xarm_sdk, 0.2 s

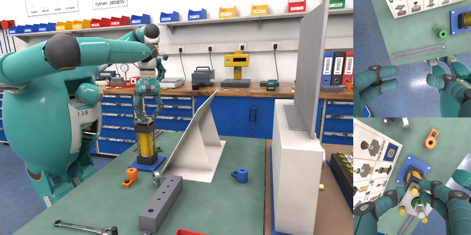R 433 -24 214, -6 0 -100, -86 -50 5, 23, tips 0 -20 145, 12 19 146, -12 19 147. L 331 277 306, 0 0 -100, -25 -97 0, 41, tips 0 30 129, 12 -28 130, -12 -28 130. Base. Camera 850 -850 457, -33 91 -26, 94 33 -4
right.set_servo_cartesian([433.4, -23.6, 213.8, 177.0, 1.5, -59.9])
right.set_gripper_position(152)
right.move_thumb(0.0, -20.4, 145.4)
right.move_index(11.5, 19.0, 146.4)
right.move_middle(-11.5, 19.5, 146.5)
left.set_servo_cartesian([330.5, 277.3, 305.8, 180.0, 0.1, -14.5])
left.set_gripper_position(276)
left.move_thumb(0.0, 29.6, 129.1)
left.move_index(11.5, -28.3, 130.5)
left.move_middle(-11.5, -28.4, 130.3)
base.move(0.0, 0.0, 0.0)

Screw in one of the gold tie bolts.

right.set_servo_cartesian([433.6, -23.5, 214.1, 177.0, 1.5, -59.9])
right.set_gripper_position(165)
right.move_thumb(0.0, -21.8, 145.7)
right.move_index(11.5, 20.0, 146.3)
right.move_middle(-11.5, 21.0, 146.3)
left.set_servo_cartesian([330.6, 277.4, 305.5, 180.0, 0.1, -14.5])
left.set_gripper_position(278)
left.move_thumb(0.0, 29.5, 129.1)
left.move_index(11.5, -28.4, 130.4)
left.move_middle(-11.5, -28.5, 130.3)
